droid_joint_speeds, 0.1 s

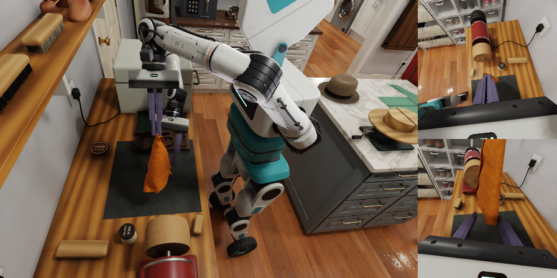R joints 94 34 -105 119 -129 28 43, 453 80 156, 34 74 -57, 91 -42 0, 62. L joints 137 3 -118 71 118 -110 131, 479 140 368, 9 52 -85, 99 -17 0, 2. Torso joints 398. Base. Camera 529 623 830, -29 -65 -71, -95 30 11

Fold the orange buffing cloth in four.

[0.03, 0.00, 0.05, -0.02, 0.19, 0.04, -0.14, 0.82, 0.01, -0.03, 0.00, -0.10, 0.00, -0.05, -0.07, 0.97, -0.024, 0.000, 0.000, 0.00]
